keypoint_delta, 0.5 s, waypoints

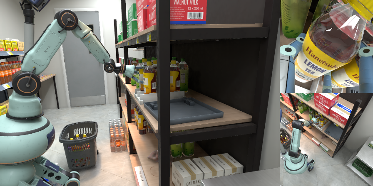R 31 172 1227, 91 32 27, 29 0 -96, 92, tips 0 -52 154, 42 31 153, -48 32 152. Base. Camera 1204, -1 24 97, 100 4 0

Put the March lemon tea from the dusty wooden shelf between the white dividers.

R498514499505499488497499514t500530497i495485501m509484500 B500500500
